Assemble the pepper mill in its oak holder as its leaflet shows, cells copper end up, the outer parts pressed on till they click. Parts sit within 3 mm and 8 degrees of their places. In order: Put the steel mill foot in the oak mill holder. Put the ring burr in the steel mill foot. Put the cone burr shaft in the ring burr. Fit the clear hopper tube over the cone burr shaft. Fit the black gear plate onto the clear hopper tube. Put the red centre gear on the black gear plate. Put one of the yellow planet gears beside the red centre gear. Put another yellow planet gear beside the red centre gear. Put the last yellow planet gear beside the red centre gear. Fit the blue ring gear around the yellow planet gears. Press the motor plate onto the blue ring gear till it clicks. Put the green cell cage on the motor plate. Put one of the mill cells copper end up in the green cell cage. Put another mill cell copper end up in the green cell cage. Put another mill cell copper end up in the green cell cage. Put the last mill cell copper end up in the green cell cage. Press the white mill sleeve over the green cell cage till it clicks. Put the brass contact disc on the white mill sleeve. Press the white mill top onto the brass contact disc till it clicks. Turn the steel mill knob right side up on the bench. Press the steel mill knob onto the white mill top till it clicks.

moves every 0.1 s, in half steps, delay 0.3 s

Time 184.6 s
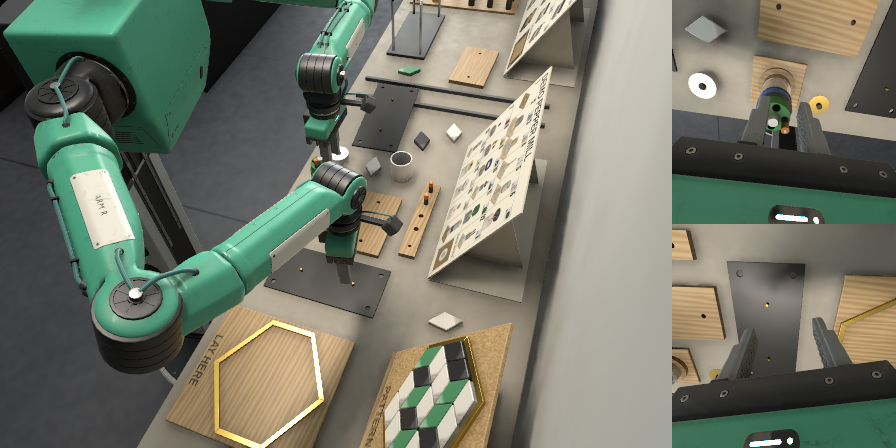C550 R481713401500600500484500401060e423637332 L476705468500600500464500407030e491657559

L609538489
L606536488
L601536489e505502462
L591536491e503502460
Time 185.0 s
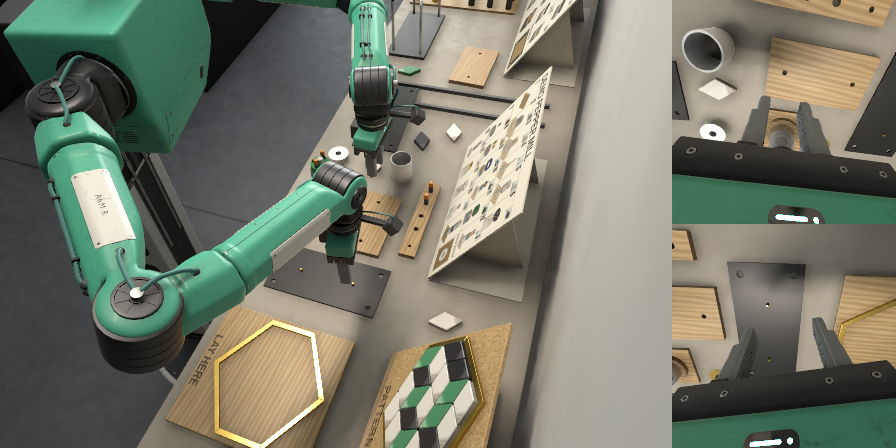C550 R482713401500600500484500401060e423637332 L499713465499600500464500407030e491657558

L565538495e500508467
L538538497
L516524499
hold
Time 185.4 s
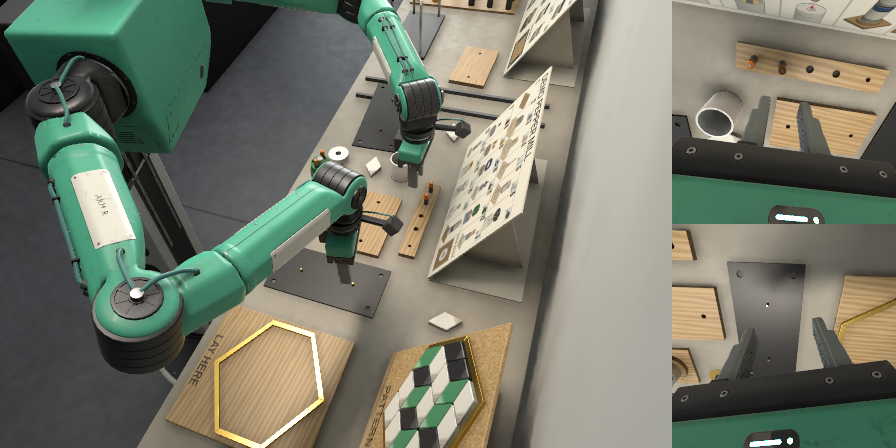C550 R482713401500600500484500401060e423637332 L521721463499600500464500407030e492658551

L498498501
hold
L498502501
L498516501
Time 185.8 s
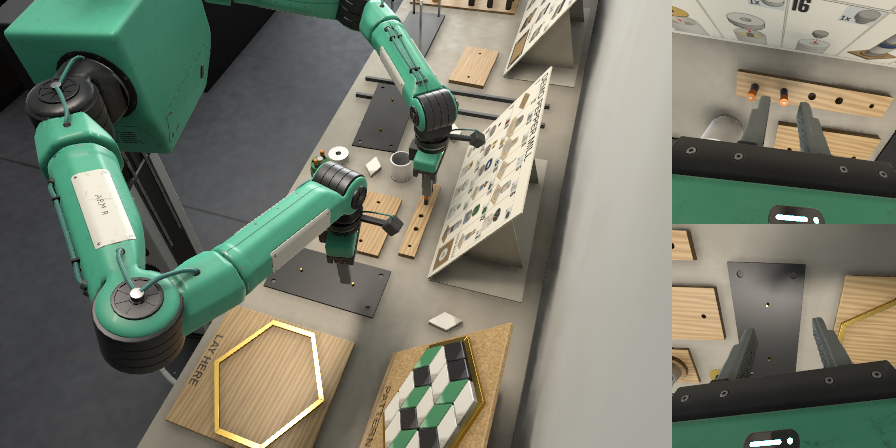C550 R482713401500600500484500401060e423637332 L526726462500600500464500407030e492659548

L497530502
L497534502
L497528502
L498516504
